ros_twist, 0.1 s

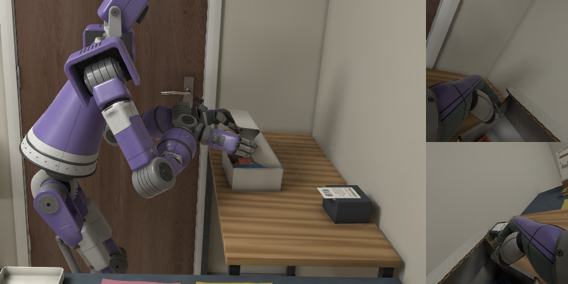R 510 -91 154, 87 33 -38, 39 -92 9, 2, tips 14 38 124, 22 58 127, 4 53 125, -12 50 121. L 514 119 152, 84 -38 -38, -45 -89 -10, 2, tips 14 -38 124, 22 -57 126, 4 -52 125, -12 -49 120. Base. Camera 111 -1710 748, 16 93 -33, 99 -15 6

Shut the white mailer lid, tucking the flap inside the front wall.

right_twist: {linear: {x: -0.019, y: 0.000, z: -0.033}, angular: {x: 0.01, y: -0.05, z: 0.00}}
right_gripper: {position: 0.000}
right_thumb: {thumb_x: 0.000, thumb_y: 0.000, thumb_z: 0.000}
right_index: {index_x: 0.000, index_y: 0.000, index_z: 0.000}
right_middle: {middle_x: 0.000, middle_y: 0.000, middle_z: 0.000}
right_ring: {ring_x: 0.000, ring_y: 0.000, ring_z: 0.000}
left_twist: {linear: {x: -0.012, y: 0.003, z: -0.026}, angular: {x: 0.00, y: -0.07, z: -0.01}}
left_gripper: {position: 0.000}
left_thumb: {thumb_x: 0.000, thumb_y: 0.000, thumb_z: 0.000}
left_index: {index_x: 0.002, index_y: -0.012, index_z: 0.003}
left_middle: {middle_x: 0.000, middle_y: 0.000, middle_z: 0.000}
left_ring: {ring_x: 0.000, ring_y: 0.000, ring_z: 0.000}
cmd_vel: {linear: {x: 0.000, y: 0.000}, angular: {z: 0.00}}
